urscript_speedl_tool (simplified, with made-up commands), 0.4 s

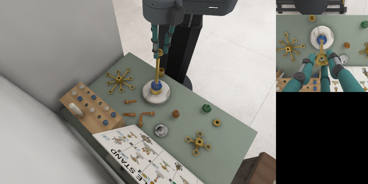R 45 399 397, 0 100 0, 100 0 2, 31. Base. Camera 706, -6 86 50, 100 7 0

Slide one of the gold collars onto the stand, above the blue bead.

speedl(in_tool([0.001, 0.000, 0.030, 0.00, 0.00, 0.00]), a=5)
rq_move(196)
set_base([0.000, 0.000, 0.000])
